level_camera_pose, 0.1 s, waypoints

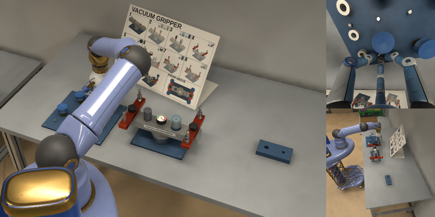R -220 1106 1233, 0 100 0, -46 0 89, 24, tips 0 -20 146, 17 10 146, -17 10 146. Base. Camera 1145, 1 68 73, 100 -1 0
R445777558500600500454500589024t500500500i500500500m500500500 B500500500

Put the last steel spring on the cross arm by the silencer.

R445778558500600500454500589023
